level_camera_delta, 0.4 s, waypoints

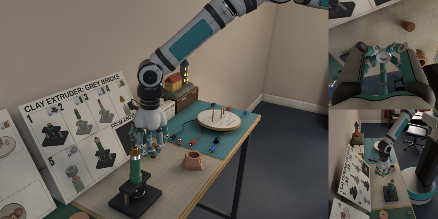R -36 494 790, -1 100 0, 97 1 -24, 32, tips 0 -24 146, 24 -8 146, 15 20 146, -14 19 146, -22 -7 146. Camera 584, 1 41 91, 100 -2 0

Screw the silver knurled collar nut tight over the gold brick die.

R494372470500490499485t500513494i482506491m490486491r511485491l518506490
